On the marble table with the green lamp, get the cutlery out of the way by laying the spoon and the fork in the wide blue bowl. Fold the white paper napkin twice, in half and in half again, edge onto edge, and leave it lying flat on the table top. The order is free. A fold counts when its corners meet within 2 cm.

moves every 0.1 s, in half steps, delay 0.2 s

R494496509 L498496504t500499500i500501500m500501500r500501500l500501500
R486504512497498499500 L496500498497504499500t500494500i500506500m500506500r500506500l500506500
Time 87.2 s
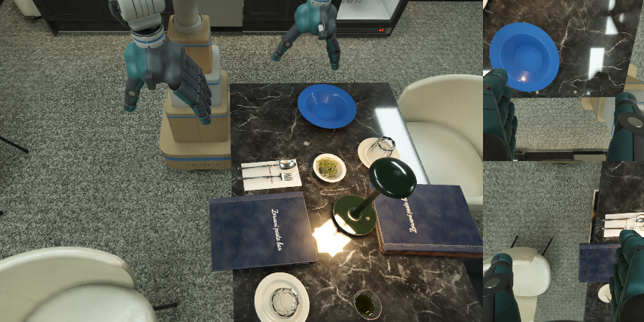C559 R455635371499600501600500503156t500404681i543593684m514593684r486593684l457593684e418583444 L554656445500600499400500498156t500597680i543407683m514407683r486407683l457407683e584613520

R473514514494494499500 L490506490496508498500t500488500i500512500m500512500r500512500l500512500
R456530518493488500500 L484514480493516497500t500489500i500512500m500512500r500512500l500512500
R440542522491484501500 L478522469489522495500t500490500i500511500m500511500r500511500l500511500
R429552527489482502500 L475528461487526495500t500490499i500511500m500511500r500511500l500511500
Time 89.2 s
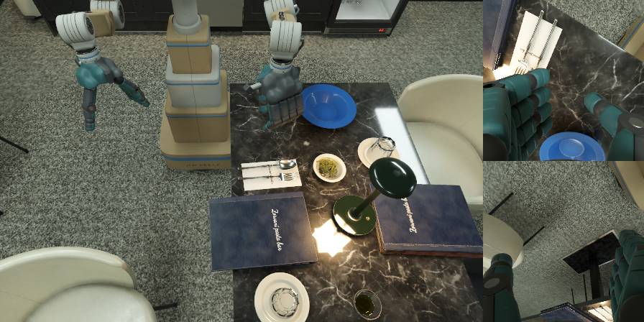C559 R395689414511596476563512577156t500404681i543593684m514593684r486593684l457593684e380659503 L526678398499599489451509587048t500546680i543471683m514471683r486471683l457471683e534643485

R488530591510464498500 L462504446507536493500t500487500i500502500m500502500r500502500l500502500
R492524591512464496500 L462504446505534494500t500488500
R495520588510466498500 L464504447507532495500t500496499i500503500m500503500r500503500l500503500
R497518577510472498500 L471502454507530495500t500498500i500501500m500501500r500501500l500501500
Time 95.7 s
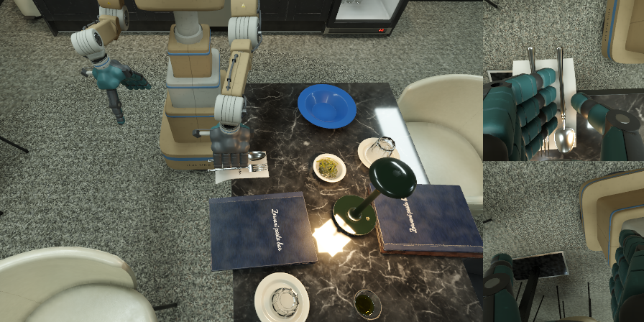C559 R391719450521598496519500598156t500404681i543593684m514593684r486593684l457593684e372680531 L492715384500600506496494600021t500526681i543478684m514478684r486478684l457478684e504649463

hold
hold
hold
hold
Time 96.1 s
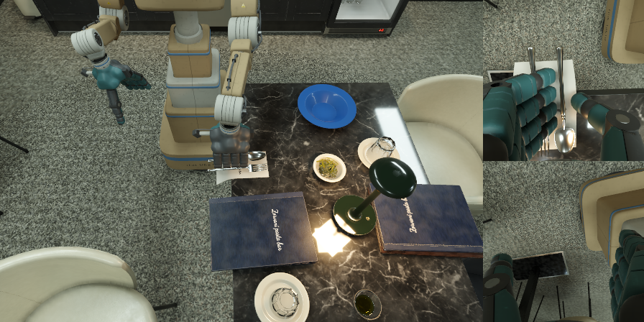C559 R391719450521598496519500598156t500404681i543593684m514593684r486593684l457593684e372680531 L492715384500600506496494600021t500526681i543478684m514478684r486478683l457478684e504649463

hold
hold
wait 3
L486496505500500500500t500498500i500502500m500502500r500501500l500501500
L469492504499498498500t500497499i500501500m500501500
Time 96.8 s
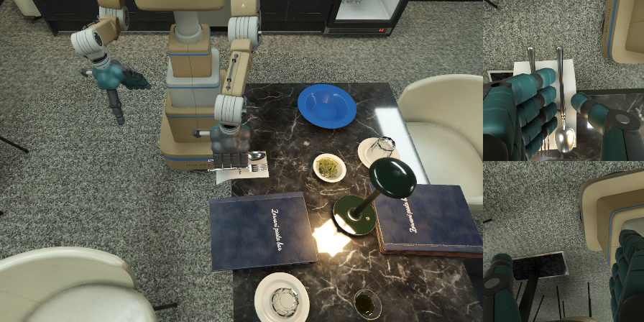C559 R391719450521598496519500598156t500404681i543593684m514593684r486593684l457593684e372680531 L492715384500600506496494600021t500526681i543478684m514478684r486478683l457478684e504649463

L450494501495498493500t500498500i500501500m500501500r500501500l500501500
L438496499493498490500i500501500m500501500r500501500l500501500
L441504499495498489500
L457512501495498493500
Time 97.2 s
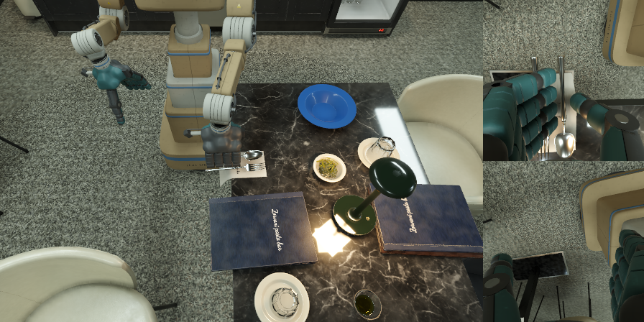C559 R391719450521598496519500598156t500404681i543593684m514593684r486593684l457593684e372680531 L485715384503600504495496600019t500524680i543479683m514479683r486479683l457479683e499649463

L478520503498498497500
L495522503
L501512502
L502502503
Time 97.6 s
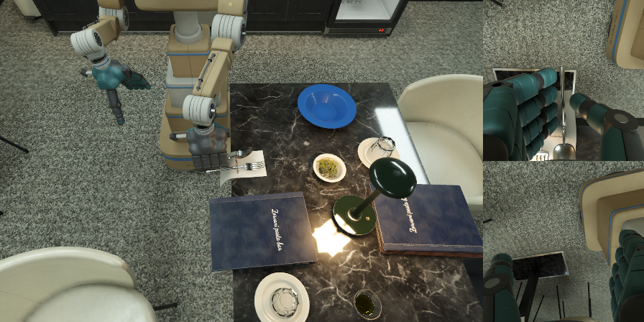C559 R391719450521598496519500598156t500404681i543593684m514593684r486593684l457593684e372680531 L477719383508600502493498600018t500524681i543480683m514480683r486480683l457480683e491648463

hold
L501496504t500497500i500503500m500503500r500503500l500503500
Lt500494500i500505500m500505500r500505500l500505500
Li500505500m500505500r500505500l500505500
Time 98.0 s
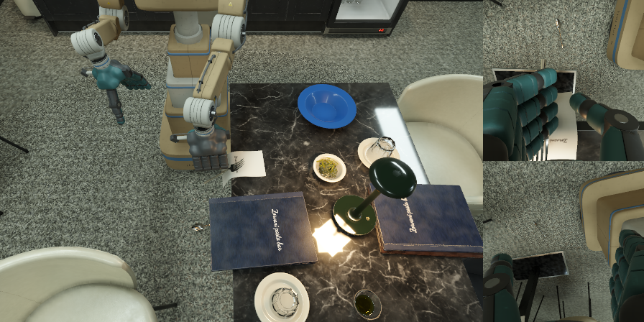C559 R391719450521598496519500598156t500404681i543593684m514593684r486593684l457593684e372680531 L477720383508600502493499600017t500523681i543480683m514480683r486480683l457480683e491648463

Lt500494500i500505500m500505500r500505500l500505500
Lt500494500i500505500m500505500r500505500l500505500
Lt500494500i500505500m500505500r500505500l500505500
Lt500494500i500505500m500505500r500505500l500505500
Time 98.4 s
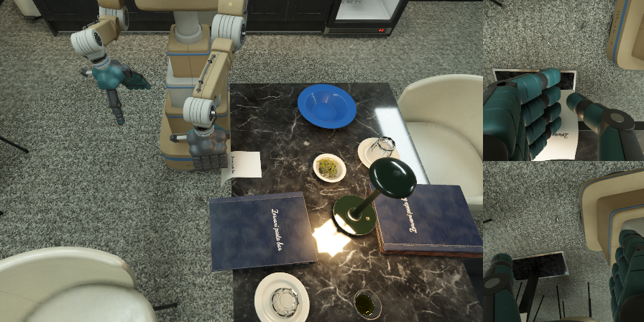C559 R391719450521598496519500598156t500404681i543593684m514593684r486593684l457593684e372680531 L477720383508600502493499600006t500518681i543486683m514486683r486486683l457486683e491648463

Lt500494500i500505500m500505500r500505500l500505500
Lt500494500i500505500m500505500r500505500l500505500
Lt500494500i500505500m500505500r500505500l500505500
Lt500497499i500501500m500501500r500501500l500501500
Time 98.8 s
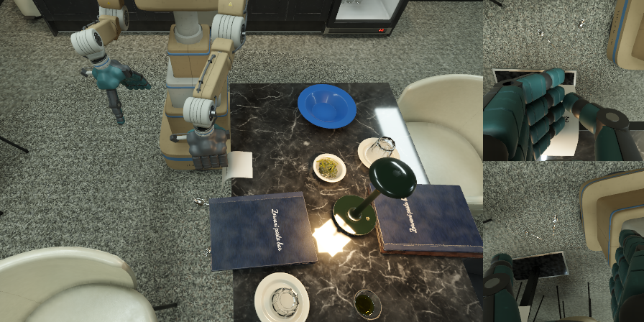C559 R391719450521598496519500598156t500404681i543593684m514593684r486593684l457593684e372680531 L477720383508600502493499600000t500512681i543492684m514492684r486492684l457492684e491648463

Lt500490495i500504498m500504498r500504498l500504498
Lt500483492i500508497m500508497r500508497l500508497
Lt500478489i500510496m500510496r500510496l500510496
Lt500501500i500499500m500499500r500499500l500499500
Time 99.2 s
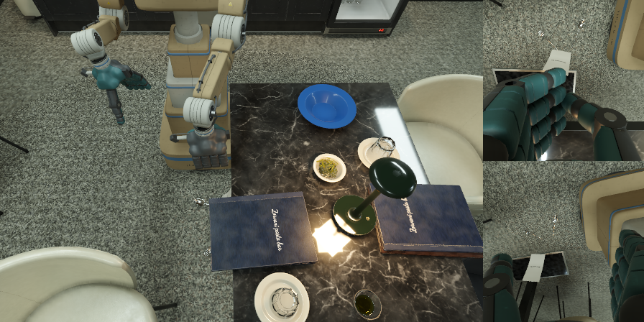C559 R391719450521598496519500598156t500404681i543593684m514593684r486593684l457593684e372680531 L477720383508600502493499600000t500510681i543493684m514493684r486493684l457493684e491648463

L503496505t500502500m500498500r500498500
L505494507t500502500m500498500r500498500
hold
L501494504t500500499
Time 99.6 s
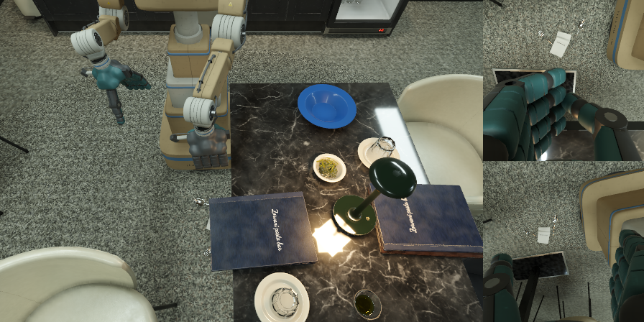C559 R391719450521598496519500598156t500404681i543593684m514593684r486593684l457593684e372680531 L477720384508600502493499600000t500511681i543493684m514493684r486493684l457493684e491648463

Lt500499500
Lt500498499m500501499r500501499
hold
Lm500501500r500501500
Li500501500l500501500
hold
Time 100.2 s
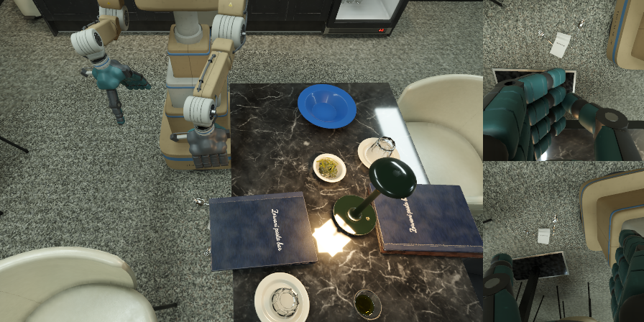C559 R391719450521598496519500598156t500404681i543593684m514593684r486593684l457593684e372680531 L477719384508600502493499600000t500511680i543493684m514493684r486493684l457493684e491649464

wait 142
R498494487 L501480504497502502500
R492490467499500498500 L502460506493504505500t500503500i500496500m500496500r500496500l500496500
R485484443499502496500 L504436512490506510500t500511500i500488500m500489500r500489500l500488500
R478480423498504494500 L508420519488506511500t500517500i500488499m500481501r500481501l500488499
R477478414498504494500 L526434538483506507500t500516500i500487499m500487499r500487499l500487499
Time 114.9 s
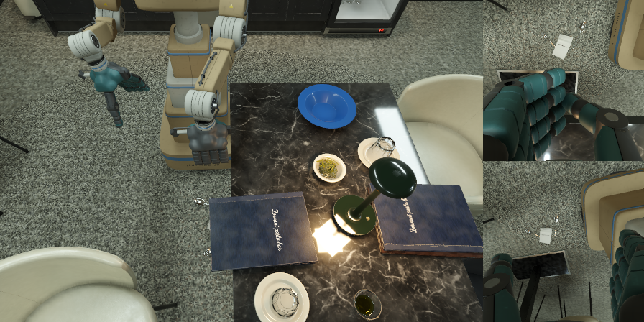C559 R389718445522597496519500598156t500404681i543593684m514593684r486593684l457593684e369679527 L477714384505600498495502600000t500512680i543491684m514491684r486491684l457491684e492651466

R477478414498502494500 L545458559478504503500i500490500m500491500r500491500l500490500
R478476415497502495500 L561478577476500500500i500495500m500495500r500495500l500495500
R478476415495504493500 L568484584477500499500
R480480429 L570490588477500499500
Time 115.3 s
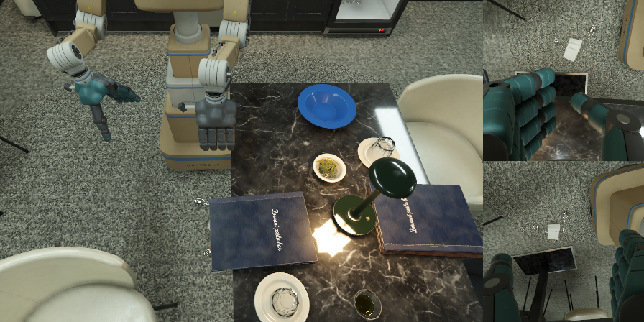C559 R384714426527596495521499598156t500404681i543593684m514593684r486593684l457593684e357674510 L483702393500598482498518598025t500527680i543476683m514476683r486476683l457476683e495663480

R485486450498502497500 L574492585476500497500
R493492476 L574494585476498497500
R500494493 L572494586474498498500
L570494588474500498500
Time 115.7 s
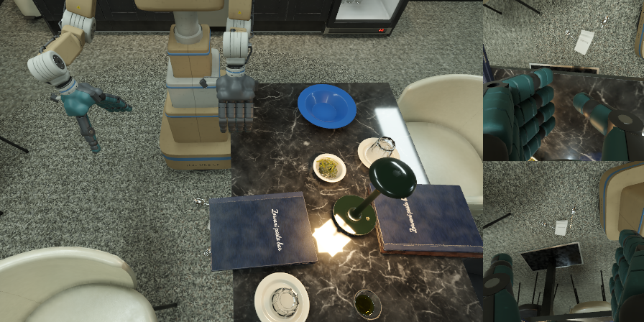C559 R380711412530595494523499597156t500404681i543593684m514593684r486593684l457593684e351668497 L499699411501593464498536593029t500529680i543474684m514474684r486474684l457474684e500676505

L569494589474500498500
L564498592474500498500
L555500598477500499500
L543502604477500499500
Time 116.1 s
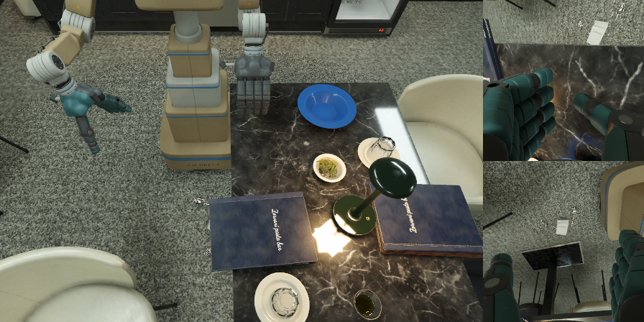C559 R380711411530595493523500597156t500404681i543593684m514593684r486593684l457593684e351667496 L514698429501584446498554584029t500529680i543474684m514474684r486474684l457474684e511681535

L534506605476500500500
L528508607476500500500
L525508609477500499500
L523510608477500499500
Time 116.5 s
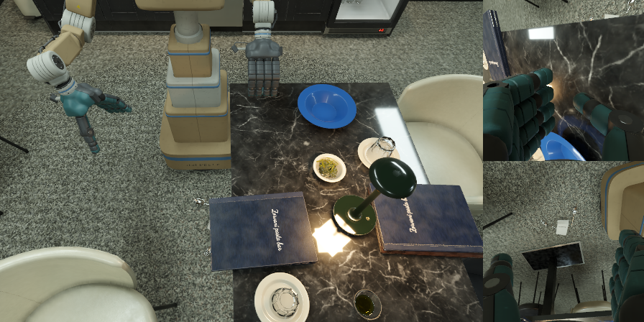C559 R380711412530595493523500597156t500404681i543593684m514593684r486593684l457593684e351667496 L522699451501574432498568574029t500529680i543474684m514474684r486474684l457474684e521671572

L522512606476500500500
L520522606482500498500
L516534603
L510550592507500500500
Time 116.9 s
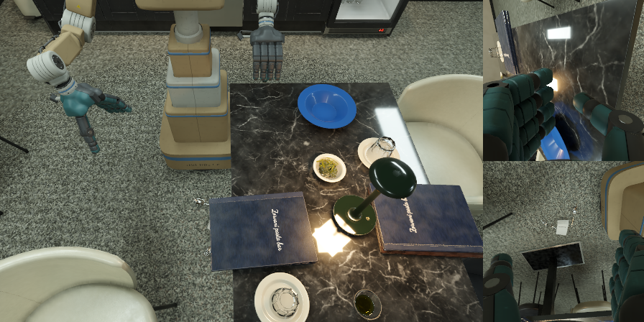C559 R380711412530595493523500597156t500404681i543593684m514593684r486593684l457593684e351667495 L527702474501561421498579561029t500529680i543474684m514474684r486474684l457474684e521646604

L505562581523500501500
L501574568530500501500
L498584557532498500500
L498588536530500501500
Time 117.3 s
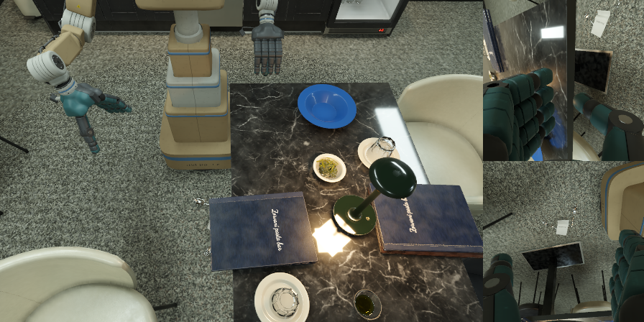C559 R380711411530595493523500597156t500404681i543593684m514593684r486593684l457593684e352667495 L530714492501568426499574568029t500529680i543474684m514474684r486474684l457474684e517633614

L499588516528500502500
L501574504523500501500
L501550502516500501500
L501526502510500500500
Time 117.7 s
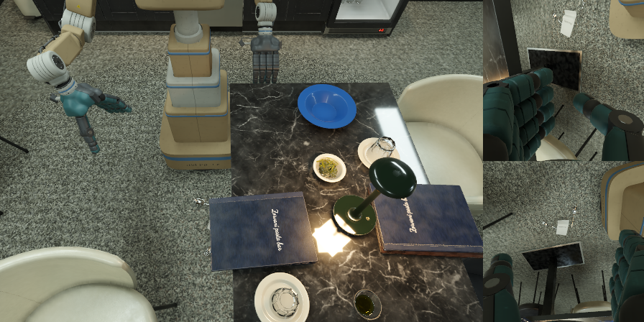C559 R380711411530595493523500597156t500404681i543593684m514593684r486593684l457593684e352667495 L529733499502581442498558581029t500529680i543474684m514474684r486474684l457474684e513640610

hold
hold
hold
hold
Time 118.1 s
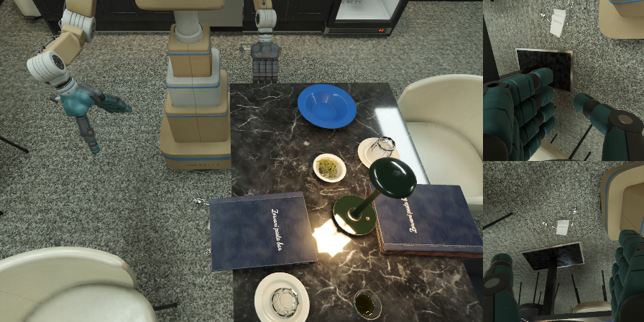C559 R380711411530595493523500597156t500404681i543593684m514593684r486593684l457593684e352667495 L530739499502585447498553585029t500529680i543474684m514474684r486474684l457474684e513646606

hold
L500498500
L499500498
hold
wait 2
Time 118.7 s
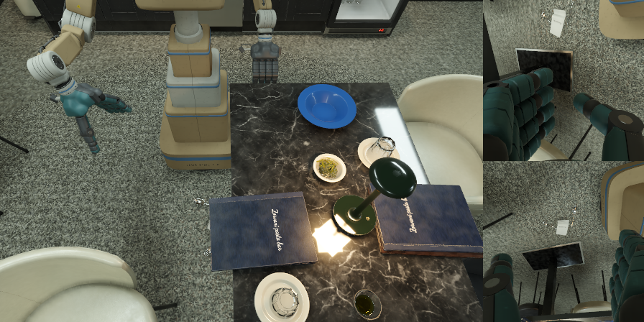C559 R380711411530595493523500597156t500404681i543593684m514593684r486593684l457593684e352667495 L529739498502585447498553585029t500529680i543474684m514474684r486474684l457474684e512646606

R499500503 L499500503
R499506503e500510500 L499508503e502510499
R501516502e500520500 L501516502e504518499
R501524502e499528498 L501524502e504526499
R501530502e499534498 L500530500e502532499
R499536503e499540498 L498538501e501538497
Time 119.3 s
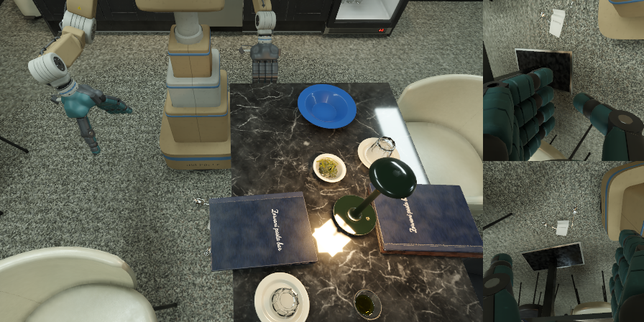C559 R380713412530595493523500597156t500404681i543593684m514593684r486593684l457593684e351669496 L529741499501585447498553585029t500529680i543474684m514474684r486474684l457474684e512648606

R498544501e500544500 L499544503e499542496
R500552500e501546502 L501552502e501546494
R501548502e501546502 L501548502e501544494
R501540502e500544500 L501540502e501540497
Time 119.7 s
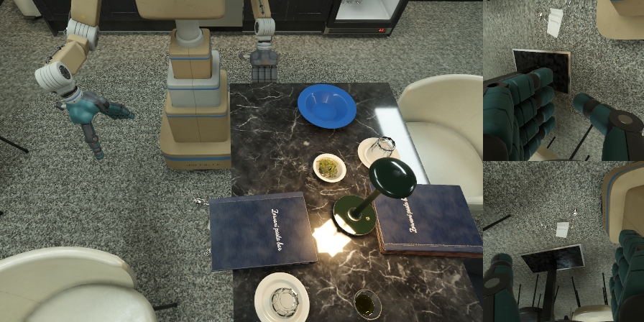C559 R380722412530595493523500597156t500404681i543593684m514593684r486593684l457593684e351678496 L529750499501585447498553585029t500529680i543474684m514474684r486474684l457474684e512656606

R501536502e499542498 L499538503e502538499
R501538502e499542498 L499538503e503540498
R501540502e499542498 L501540502e502540496
R499536503e496542498 L501538502e503538498
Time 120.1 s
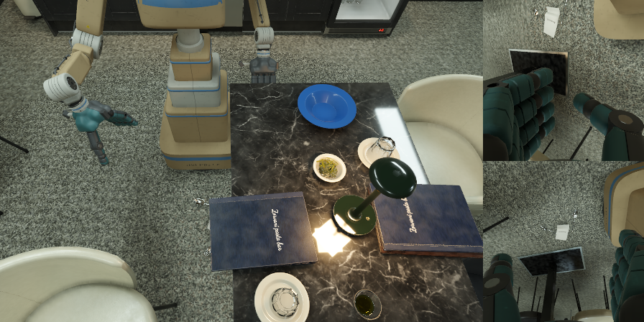C559 R380732412530595493523500597156t500404681i543593684m514593684r486593684l457593684e351688496 L529760499501585447498553585029t500529680i543474684m514474684r486474684l457474684e512665605

R499538503e496542498 L499540503e502540496
R500540500e499544498 L499542503e502540496
R500540500e498542497 L500540500e502540496
R501540502e498542497 L500540500e502538496
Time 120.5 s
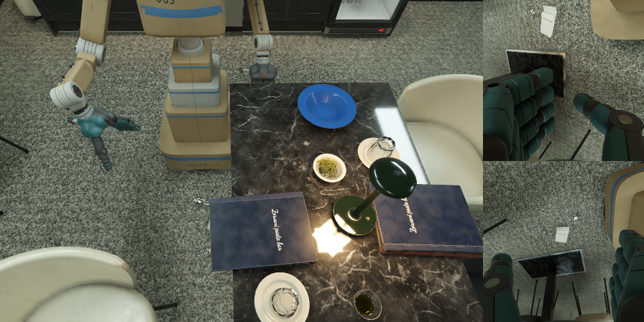C559 R380742412530595493523500597156t500404681i543593684m514593684r486593684l457593684e351697496 L529769499501585447498553585029t500529680i543474684m514474684r486474684l457474684e512673605

R499538503e496542498 L499538503e502538496
R499540503e496542498 L499540503e502538496
R499538503e496542498 L501538502e502538496
R501540502e498542497 L500540500e504538495
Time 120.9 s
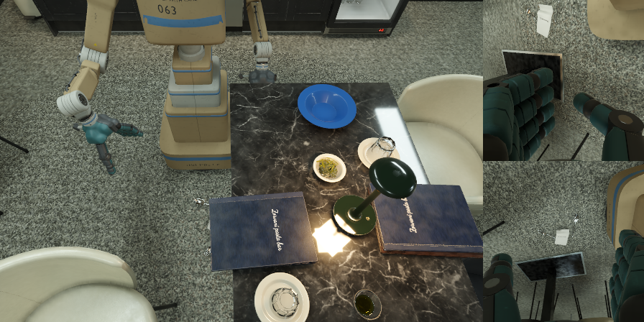C559 R380751412530595493523500597156t500404681i543593684m514593684r486593684l457593684e350707496 L529779499501585447498553585029t500529680i543474684m514474684r486474684l457474684e512681604

R501536502e497542495 L501538502e504536495
R501538502e497542495 L499538503e502536496
R501538502e497542495 L499538503e502538496
R501540502e495542496 L500540500e504538495
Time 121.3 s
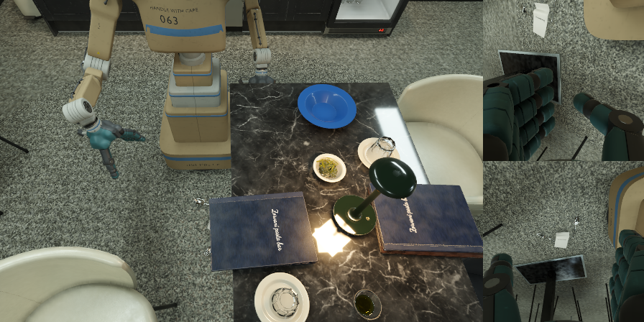C559 R380760412530595493523500597156t500404681i543593684m514593684r486593684l457593684e349716496 L529788499501585447498553585029t500529680i543474684m514474684r486474684l457474684e512689604

R500540500e495542496 L500542500500500500500e503538493
R500538500e495542496 L500540500e503536493
R499538503e495542496 L500540500e503536493
R499538503e495542496 L500538500e504536495
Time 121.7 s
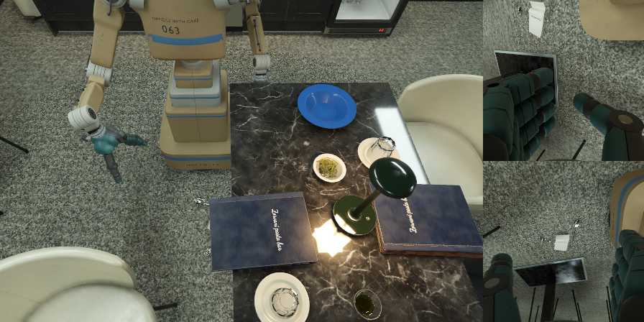C559 R380770412530595493523500597156t500404681i543593684m514593684r486593684l457593684e348725495 L529797499501585447498553585029t500529680i543474684m514474684r486474684l457474684e513697603

R501538502e495542496 L501540502e504536495
R500538500e495542496 L501540502e503534493
R500534500e494540495 L500536500e501534494
R500528500e491538494 L500528500e503530498
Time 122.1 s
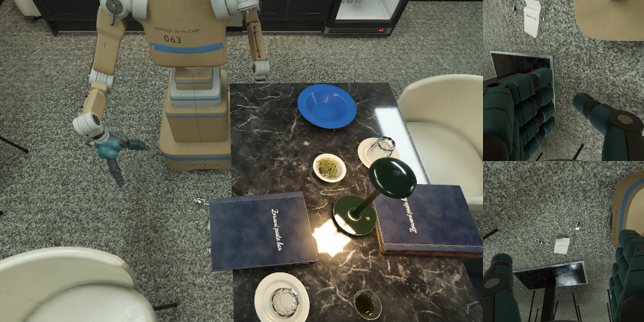C559 R380779412530595493523500597156t500404681i543593684m514593684r486593684l457593684e347735495 L529806499501585447498553585029t500529680i543474684m514474684r486474684l457474684e513705602

R500518500e490532492 L500520500e504524499
R500510500e494520495 L500514500e503516498
hold
hold
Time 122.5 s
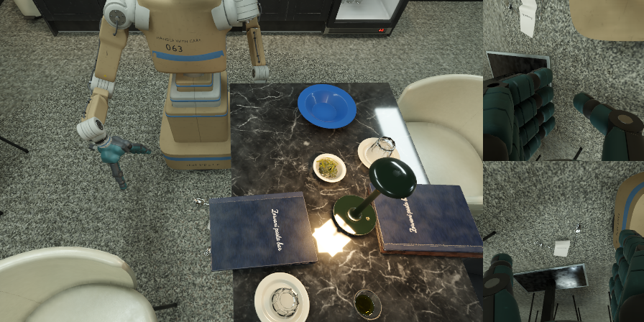C559 R380785412530595493523500597156t500404681i543593684m514593684r486593684l457593684e344743494 L529813499501585447498553585029t500529680i543474684m514474684r486474684l457474684e514711601

hold
R501500502
hold
Lt500502500i500498500m500498500r500498500l500498500
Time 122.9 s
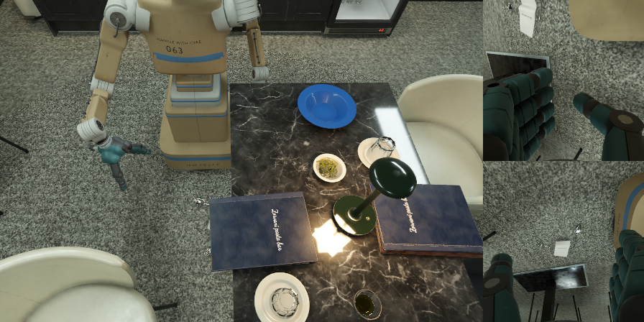C559 R380786411530595493523500597156t500404681i543593684m514593684r486593684l457593684e344743494 L529814498501585447498553585029t500529680i543474684m514474684r486474684l457474684e514712601

L499498496499504498500t500505500i500495500m500495500r500495500l500495500
L498498487499510496500t500505500
L495496475502516492500
L492494464503524486500
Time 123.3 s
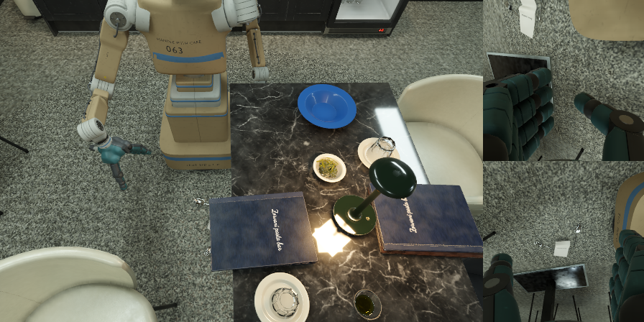C559 R380786411530595493523500597156t500404681i543593684m514593684r486593684l457593684e344743494 L529814498501585447501553585034t500531680i543471684m514471684r486471684l457471684e514712601

L489492456503528483500
L488492455503530483500
L490492454503532483500
L490492454503532483500
